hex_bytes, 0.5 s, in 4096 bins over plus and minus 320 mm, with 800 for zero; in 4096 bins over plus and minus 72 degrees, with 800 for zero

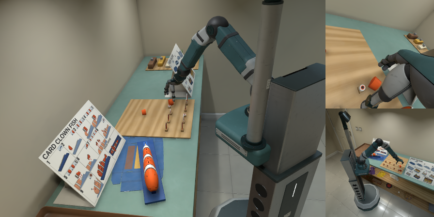R -20 727 1337, -15 99 -8, -42 1 91, 90, tips 15 -6 125, 24 99 125, 6 99 126. Base. Camera 1637, -5 52 85, 100 9 0

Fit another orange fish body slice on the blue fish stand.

7BB84F82C7F680A8290F5800800800800800800800800800800800800
